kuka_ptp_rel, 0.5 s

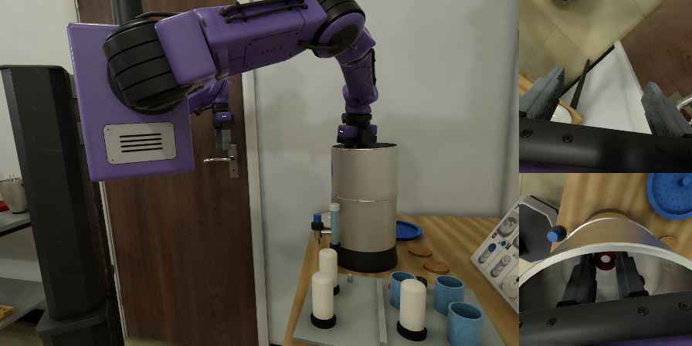R joints 108 8 55 64 106 76 -62, 598 -20 251, 2 14 -99, 99 -10 0, 26. L joints 149 110 46 135 -35 -145 90, 326 385 313, 0 0 -100, 0 100 0, 94. Torso joints 845. Base. Camera 47 -699 398, 35 92 -17, 93 -37 -6

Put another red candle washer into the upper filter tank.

R: PTP_REL {A1 -2.16, A2 -0.31, A3 -0.47, A4 -0.45, A5 -0.38, A6 -2.11, A7 0.78}
R: GRIP(25.1)
L: PTP_REL {A1 0.02, A2 0.00, A3 -0.06, A4 -0.01, A5 -0.05, A6 0.03, A7 -0.03}
